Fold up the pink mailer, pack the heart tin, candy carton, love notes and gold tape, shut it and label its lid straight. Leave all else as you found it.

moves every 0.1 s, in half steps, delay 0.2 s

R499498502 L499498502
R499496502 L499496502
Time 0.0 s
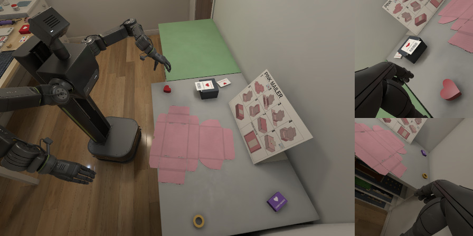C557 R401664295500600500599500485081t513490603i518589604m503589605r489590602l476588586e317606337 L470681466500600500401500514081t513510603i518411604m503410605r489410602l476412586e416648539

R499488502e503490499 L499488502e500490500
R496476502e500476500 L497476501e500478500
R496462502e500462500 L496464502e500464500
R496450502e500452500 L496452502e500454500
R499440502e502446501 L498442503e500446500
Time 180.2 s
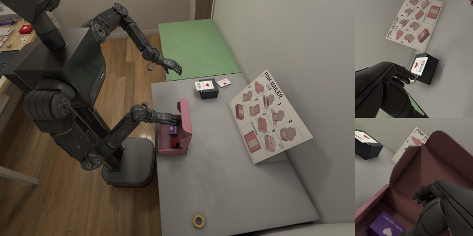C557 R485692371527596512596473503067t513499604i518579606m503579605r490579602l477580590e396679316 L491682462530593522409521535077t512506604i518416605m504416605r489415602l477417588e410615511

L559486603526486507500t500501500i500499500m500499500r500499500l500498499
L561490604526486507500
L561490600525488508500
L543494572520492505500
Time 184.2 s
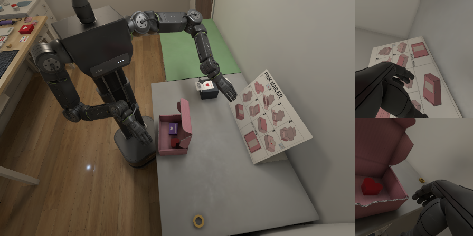C557 R455692348526596487563473428067t513499604i518579606m503579605r490579602l477580590e356679382 L566679407550585518459505591081t512507604i518414605m504414605r489414602l477415587e517617490

Le486540508
L497498501e482548506
Le478556505
Le473568502
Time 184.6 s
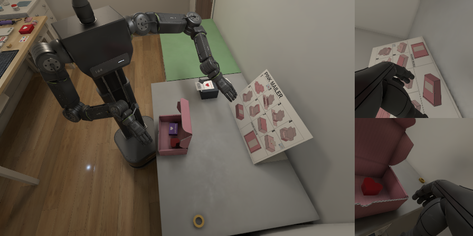C557 R455692348526596487563473428067t513499604i518579606m503579605r490579602l477580590e356679382 L566679407550585518459505591081t512507604i518414605m504414605r489414602l477415587e516621491

Le468576499
L498498503e469570498
Le479546497
hold
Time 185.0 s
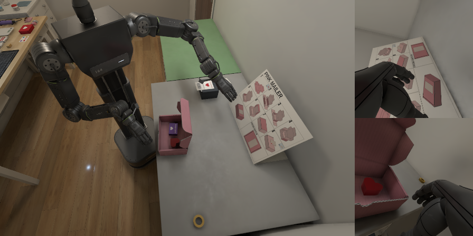C557 R455692348526596487563473428067t513499604i518579606m503579605r490579602l477580590e356679382 L566678407550585518459505591081t512507604i518414605m504414605r489414602l477415587e512632491

hold
hold
L506508541498500503500
L514518581495500509500
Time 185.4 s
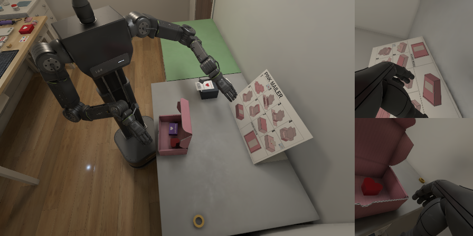C557 R455692348526596487563473428067t513499604i518579606m503579605r490579602l477580590e356679382 L566679407550585518459505591081t512507604i518414605m504414605r489414602l477415587e509637491

L519524607493500515500e492414572
L522524611492500516500e487420564
L521524608492500516500e479442555
L523524609493500515500e473462549
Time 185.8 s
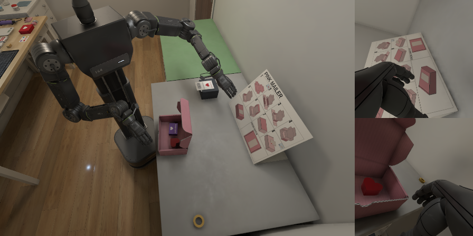C557 R455692348526596487563473428067t513499604i518579606m503579605r490579602l477580590e356679382 L568681418546587516459505591081t512507604i518414605m504414605r489414602l477415587e508629499

L524526615493500515500e469478544
L525526620493498515500e462500540
L527522621493498515500e456524534
L525520620493498515500e452548525
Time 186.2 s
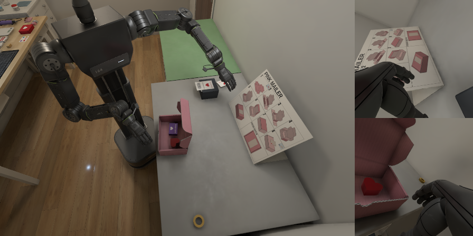C557 R455692348526596487563473428067t513499604i518579606m503579605r490579602l477580590e356679382 L572686436538592511459505591081t512507604i518414605m504414605r489414602l477415587e503621508

L524522619493500515500e458554515
L521526613493500515500e466550505
L512520580e483530501
L505510543497500505500e494514499
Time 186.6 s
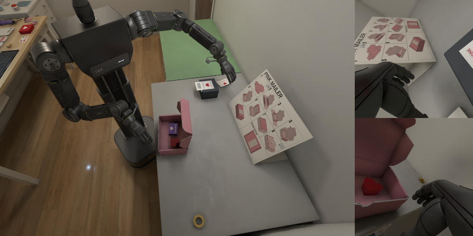C557 R455692348526596487563473428067t513499604i518579606m503579605r490579602l477580590e356679382 L576690457529595508458505590081t512507604i518414605m504414605r489414602l477415587e496627513

hold
hold
hold
hold
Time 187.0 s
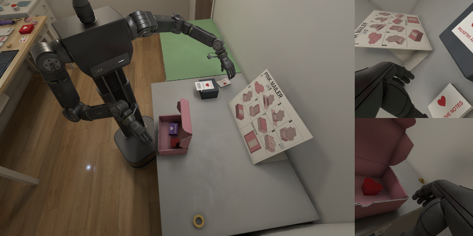C557 R455692348526596487563473428067t513499604i518579606m503579605r490579602l477580590e356679382 L578693467524597505458506590081t512507604i518414605m504414605r489414602l477415587e493631513

hold
L497498498
L495496497
hold
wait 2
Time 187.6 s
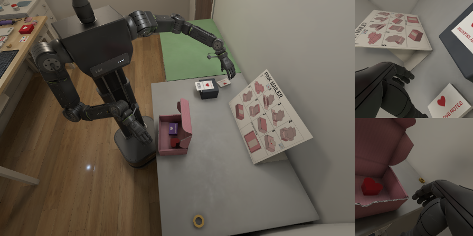C557 R455692348526596487563473428067t513499604i518579606m503579605r490579602l477580590e356679382 L578693467524597506458505590081t512507604i518414605m504414605r489414602l477415587e493631513

L503530507499500509500
L509562512498500520500
L511580513498500522500
L511580509499498521500
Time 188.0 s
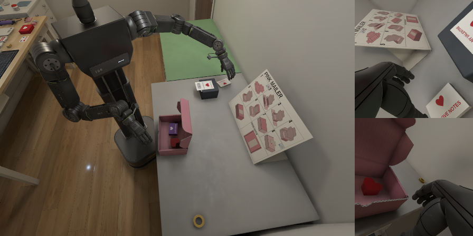C557 R454692348526596487563473428067t513499604i518579606m503579605r490579602l477580590e356679382 L578696467522597505457504590081t512507604i518414605m504414605r489414602l477415587e494631512

L505570503499498513500
L502558501
L498536499
L498516499500500500500
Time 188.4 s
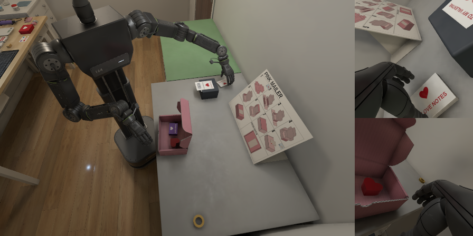C557 R455692348526596487563473428067t513499604i518579606m503579605r490579602l477580590e356679382 L580709469510599504456501590081t512507604i518414605m504414605r489414602l477415587e499638503

hold
L497500501t500497500i500504500m500503500r500503500l500502501
Lt500495500i500507500m500505500r500505500l500504502
L497500501t500495500i500506500m500505500
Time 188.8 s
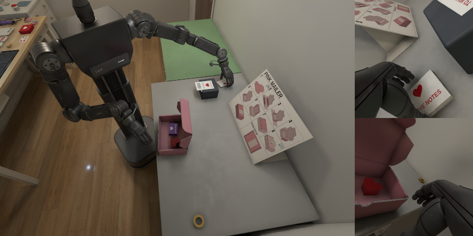C557 R455692348526596487563473428067t513499604i518579606m503579605r490579602l477580590e356679382 L580713468510599504456500590080t512507604i518414605m504414605r489414602l477415587e500641500

Lt500498500i500501500m500501500r500504500l500503501
L497498501t500492501i500505501m500503500l500502501
Lt500498500i500501500l500499500
Lt500495500i500504500m500502500r500506500l500503502
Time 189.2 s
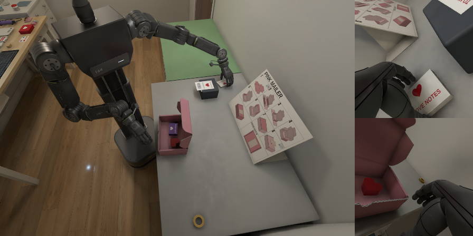C557 R455692348526596487563473428067t513499604i518579606m503579605r490579602l477580590e356679382 L580713468510599504456500590070t513502605i518420605m504419605r489420602l477419589e500641499

L497498501t501486500i500508500m500504500r500506500l500506502
L497500501t501474498i499515500m500508500r500506500l500507502
Lt500502500i499500500m500502500r500502500
Lt500503499r500503500l500502500
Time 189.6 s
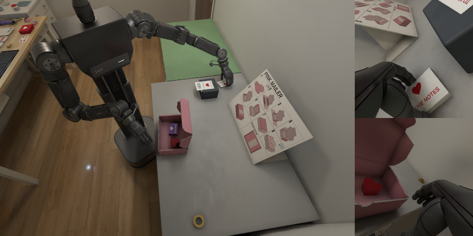C557 R455692348526596487563473428067t513499604i518579606m503579605r490579602l477580590e356679382 L580713468510599504456500590056t513493605i518426605m504423605r489426602l477424591e500641499

Lt501490499i500507500m500503500r500502500l500503500
Lt501476497i500513500m500507500r501503500
Lt502470494i500517499m500509499r501505500
hold
Lt502470494i500519498m500510499r500505500l500502500
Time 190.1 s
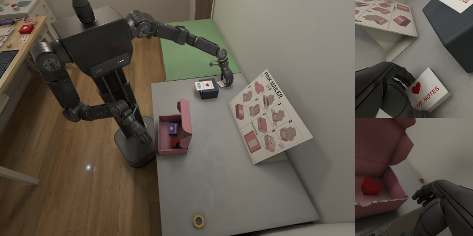C557 R455692348526596487563473428067t513499604i518579606m503579605r490579602l477580590e356679382 L580714468510599504456500590054t513492605i517426605m504426605r489427602l477429592e500642499

L497496501
L499488502
L496462502t501470493r500505500
L495438501
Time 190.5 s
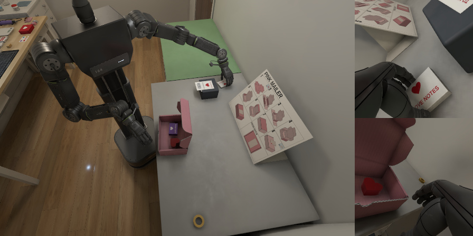C557 R455692348526596487563473428067t513499604i518579606m503579605r490579602l477580590e356679382 L580713468510599504456501590052t513491605i517427605m504426605r489428602l477431592e500642499

L493442500
Le504474516
hold
hold
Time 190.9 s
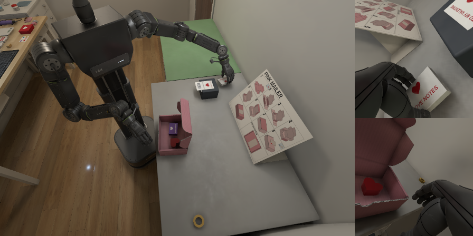C557 R455692348526596487563473428067t513499604i518579606m503579605r490579602l477580590e356679382 L580706469510599504456500590052t513491605i518427605m504426606r489430602l477431592e499637504

hold
hold
R461498479496500502500 L497454501
R425496457491498506500 L497412498
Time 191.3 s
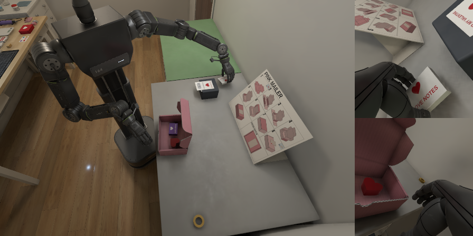C557 R455692348526596487563473428067t513499604i518579606m503579605r490579602l477580590e356679382 L580705469510599504456500590052t513491605i518427605m504426606r489430602l477431592e500635505

R395492439489498507500 L495384492
R383490434488498509500 L489386487
R379494437488498509500 L475406471499500497500
R382496440488498509500e388442465 L461434453496498495500
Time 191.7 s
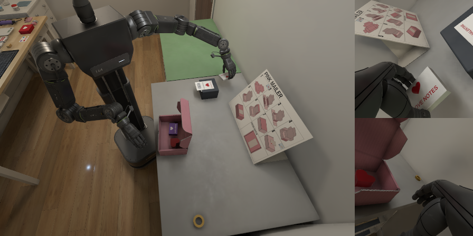C557 R445692342524596484565472429067t513499604i518579606m503579605r490579602l477580590e347676379 L580694469510599504456501590052t513491605i518427605m504426606r489430602l477431592e499629509

R385496442487498511500e389432468 L443460433495498492500e464516525
R385494442487500511500e394424471 L430476415494496491500e462526521
R385492440488500512500 L425484403493496489500e463540511
R382490436488500509500 L426488399493496489500e472536504
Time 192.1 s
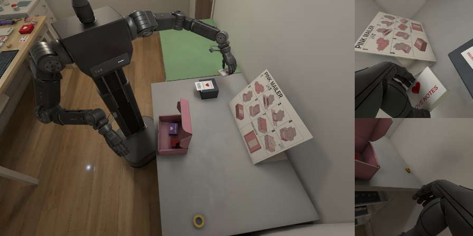C557 R425691332519595477567470432067t513499604i518579606m503579605r490579602l477580590e327667373 L575682461512599503456503590052t513491605i518427605m504426606r489430602l477431592e495626514

R379490434488498509500 L426492399491496488500
R376492434488498509500 L424494401491496488500
R374492438487498511500 L423492400491496488500
R381492445487498511500 L422490401492496490500
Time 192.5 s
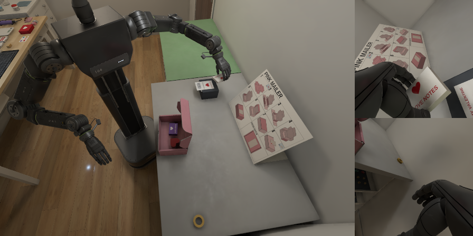C557 R405690321514594470569469434067t513499604i518579606m503579605r490579602l477580590e310651369 L563680445519598501454508588052t513491605i518427605m504426606r489430602l477431592e490632515

R416494461 L423486400492496490500
R454498479 L424486401490496489500t500470493r501504500
L425486403491498488500
L430484411493498489500
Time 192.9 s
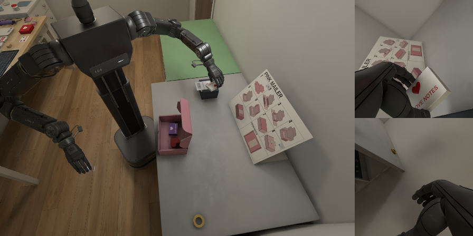C557 R386688311510593464571468438067t513499604i518579606m503579605r490579602l477580590e299634370 L550678428525597497452515586052t513491605i518427605m504426606r489430602l477431592e489639512

L448486438
hold
hold
hold
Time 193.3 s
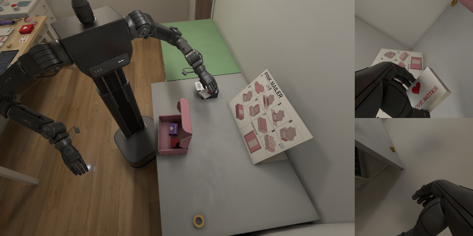C557 R384689310509593464572468438067t513499604i518579606m503579605r490579602l477580590e298633371 L539676413532595494452521585052t513491605i518427605m504426606r490430602l477431592e489647505

R499498502 L499500502
hold
B500499502
B500496507
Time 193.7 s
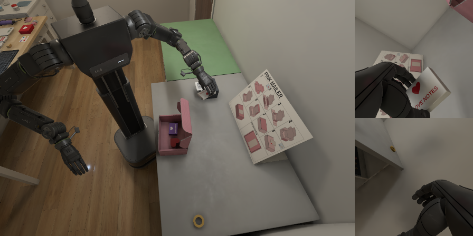C557 R384689310509593464572468438067t513499604i518579606m503579605r490579602l477580590e298633371 L538676411532595494452522585052t513491605i518427605m504426606r490430602l477431592e489648505

B499492515
B499488524
B499484532
B499481539
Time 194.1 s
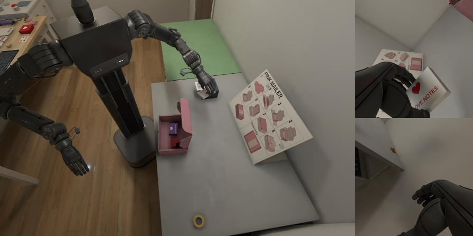C557 R386688309510593464573468439067t513499604i518579606m503579605r490579602l477580590e298633367 L537676414532595494450522584052t513491605i518427605m504426606r490430602l477431592e486648506

B499477546
B499473552
B499470558
B499468564
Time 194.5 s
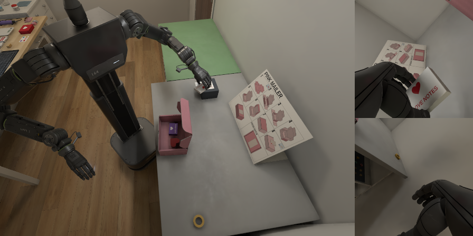C557 R394688304514593465580468448067t513499604i518579606m503579605r490579602l477580590e300633352 L532676426532595498440522577052t513491605i518427605m504426606r490430602l477431592e471648511

B499466569
B499464573
B500462576
B500460579
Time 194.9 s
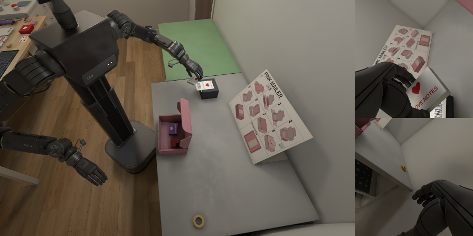C557 R409688297521593469588468465067t513499604i518579606m503579605r490579602l477580590e308633326 L521676444532595504427522564052t513491605i518427605m504426606r490430602l477431592e444648515

B499459581
B499459581
B500459581
Lt502470493i499519498m501510498r500504499 B500460580
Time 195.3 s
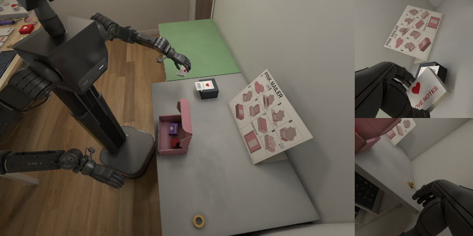C557 R429688293528593475594468487067t513499604i518579606m503579605r490579602l477580590e324633297 L502676462530595512413522545052t513491605i518427605m504426606r490430602l477431592e411648514

B499461579
B499462576
B499463573
B499465569
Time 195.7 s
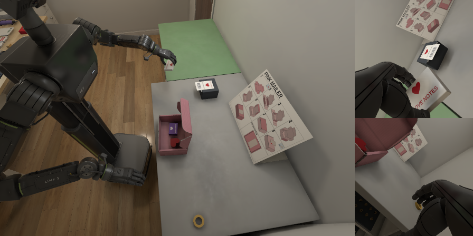C557 R450689295533593482594468510067t513499604i518579606m503579605r490579602l477580590e347633272 L480676476526595519405522522052t513491605i517427605m504426605r490430602l477431592e378648504

B499468564
B499471558
B499474552
B499477546
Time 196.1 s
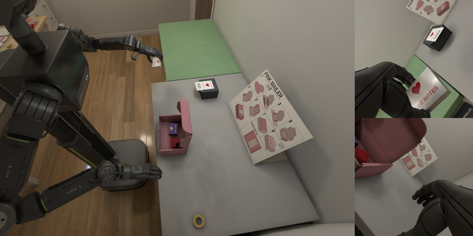C557 R468689300536593490590468530067t513499604i518579606m503579605r490579602l477580590e372633256 L457675483522595524402522501052t513491605i517427605m504426605r490430602l477431592e352648489

B499480539
B499484531
B499488523
B500492516
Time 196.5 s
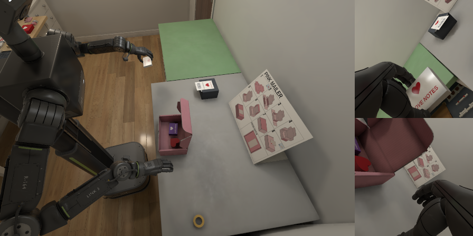C557 R479689305537593495585468543067t513499604i518579606m503579605r490579602l477580590e390633248 L442676486518595527403522487052t513491605i517427605m504426605r490430602l477431592e337648476

B500496508
hold
hold
hold
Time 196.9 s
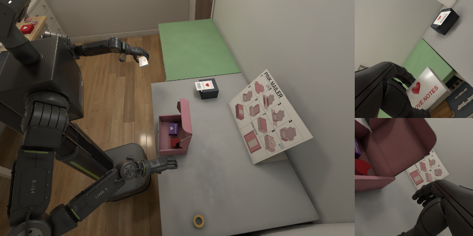C557 R483689308537593497582468547067t513499604i518579606m503579605r490579602l477580590e397633246 L437676486516595528404522482052t513491605i517427605m504426605r490430602l477431592e332648470

hold
hold
L516498458494504494500
L532498416486506489500
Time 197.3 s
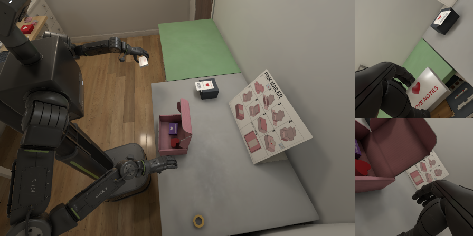C557 R482688308537593497582468547067t513499604i518579606m503579605r490579602l477580590e397633246 L436676486516595528404522482052t513491605i517427605m504426605r490430602l477431592e333648471

L543500386480508486500
L548502375477508484500
L550500374476510486500
L553498378475510487500
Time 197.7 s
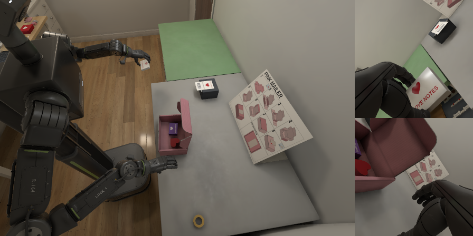C557 R482688308537593497582468547067t513499604i518579606m503579605r490579602l477580590e397633246 L441676475521595522405525483052t513491605i517427605m504426605r490430602l477431592e336653468

L556496377477508488500
L557498375476508490500
L558500374476508493500
L559502375478508494500
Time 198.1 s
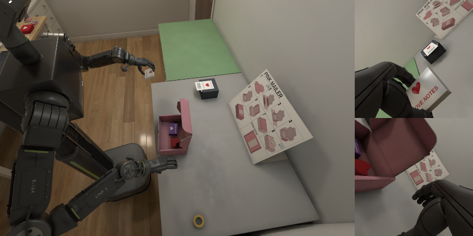C557 R482689308537593497582468547067t513499604i518579606m503579605r490579602l477580590e397633246 L450676454529595508406530484052t513491605i517427605m504426605r490430602l477431592e345663461

L558506376480510498500
L556508377482510499500
L554510376484510500500
L553510373487510502500
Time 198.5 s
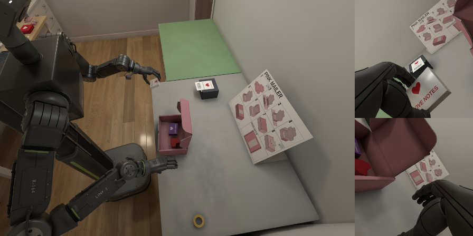C557 R483689308537593497582468547067t513499604i518579606m503579605r490579602l477580590e397633246 L461677433532594495406531484052t513491605i517427605m504426605r490430602l477431592e358673449

L551512369492512502500
L549512368495512504500e580504453
L544512370500512504500e590492482
L542514373505512508500e599482494
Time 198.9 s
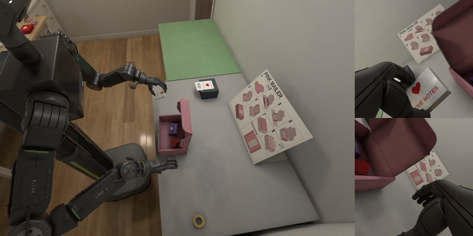C557 R483689308537593497582468547067t513499604i518579606m503579605r490579602l477580590e397633246 L470679411531594486405529487052t513491605i517427605m504426605r490430602l477431592e370677436

L541522378512512507500e598480473
L545532380520512510500t500470493
L543550383529510510500
L537562392533508511500e574478423
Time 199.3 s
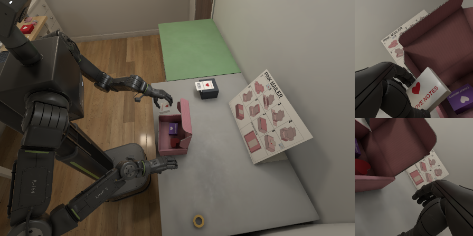C557 R483689308537593497582468547067t513499604i518579606m503579605r490579602l477580590e397633246 L478682389526596486404526495052t513491605i517427605m504426605r490430602l477431592e386676432

L523550427525506508500e552480449
L510528464e531486476
hold
hold
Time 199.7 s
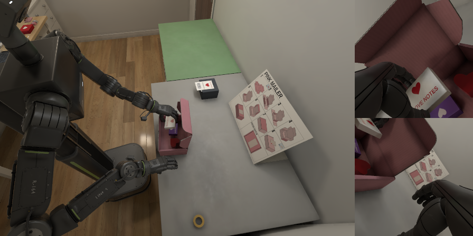C557 R483689307537593497582468547067t513499604i518579606m503579605r490579602l477580590e397633246 L485690371520598501402520503052t513492604i517427605m504426605r490430602l477431592e398672421

L496500502500500500500
L497500501
L502514504502500504500e511494504
L511540513504498512500e527486514
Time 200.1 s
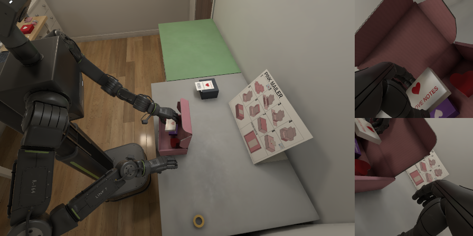C557 R482689308537593497582468547067t513499604i518579606m503579605r490579602l477580590e397633246 L485692370519598503402519504052t513492604i517427605m504426605r490430602l477431592e400672420

L513562517508498521500e540476515
L510572515510498530500e551468512
L504566509510498527500e550468509
L500554504507498519500e536476506
